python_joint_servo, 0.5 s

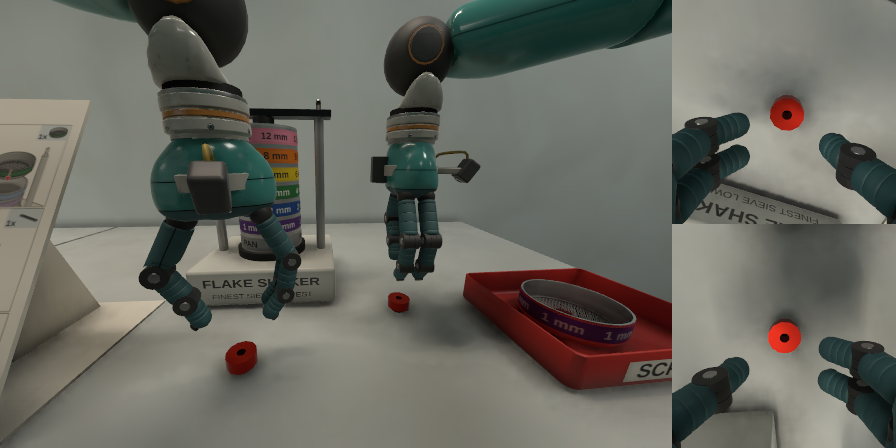R joints 107 72 -85 118 95 -77 -98, 440 -190 78, 0 0 -100, -97 23 0, 44, tips 0 -31 145, 12 30 146, -12 30 147. L joints 123 44 -97 114 98 -67 8, 399 13 72, 0 -2 -100, -9 100 -2, 44, tips 0 31 146, 12 -30 147, -12 -30 147. Torso joints 418. Base. Head -16 14. Camera 191 -26 199, 93 -27 -25, -28 -96 0
right.servo_j([1.876, 1.259, -1.492, 2.065, 1.655, -1.348, -1.706])
right.gripper.move(0.044)
right.move_thumb(0.000, -0.031, 0.145)
right.move_index(0.012, 0.030, 0.146)
right.move_middle(-0.012, 0.030, 0.147)
left.servo_j([2.150, 0.762, -1.687, 1.982, 1.719, -1.176, 0.134])
left.gripper.move(0.044)
left.move_thumb(0.000, 0.031, 0.146)
left.move_index(0.012, -0.030, 0.147)
left.move_middle(-0.012, -0.030, 0.147)
torso.move(0.418)
base.move(0.000, 0.000, 0.000)
head.move(-0.279, 0.251)

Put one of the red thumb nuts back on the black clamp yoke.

right.servo_j([1.838, 1.247, -1.505, 2.062, 1.613, -1.319, -1.699])
right.gripper.move(0.043)
left.servo_j([2.130, 0.756, -1.699, 1.986, 1.691, -1.162, 0.145])
left.move_thumb(0.000, 0.031, 0.145)
left.move_index(0.012, -0.029, 0.147)
head.move(-0.277, 0.251)
